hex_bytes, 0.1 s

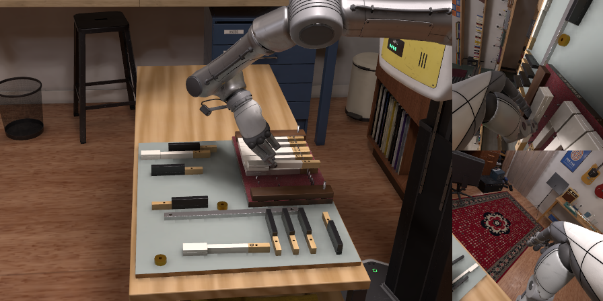R -97 307 1446, 0 100 0, -93 0 -37, 104, tips 9 -10 133, 25 112 135, 7 113 135, -11 113 131. L 134 731 1203, 59 81 7, -14 2 99, 0, tips 17 -39 134, 18 -62 135, 7 -48 68, -12 -47 60. Camera 810, 2 51 86, 100 -3 0

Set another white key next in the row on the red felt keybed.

801801800800800800000800800800800800800800800800800800800803801808800800800FFF800800800800800800800800800800800800
